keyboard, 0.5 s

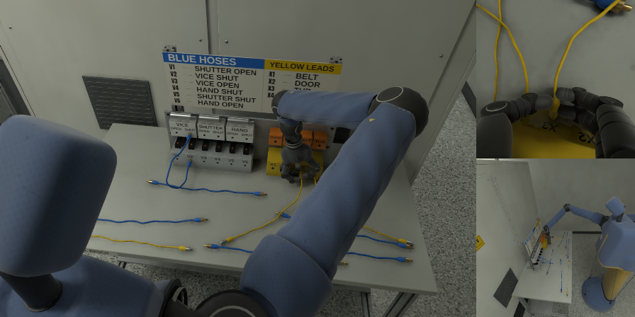R 243 1033 931, 25 97 -3, -97 25 7, 4, tips 0 -16 158, 15 8 160, -15 14 159. Base. Camera 1073, 0 71 71, 100 0 0

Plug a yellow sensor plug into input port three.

> d1 w11 x4
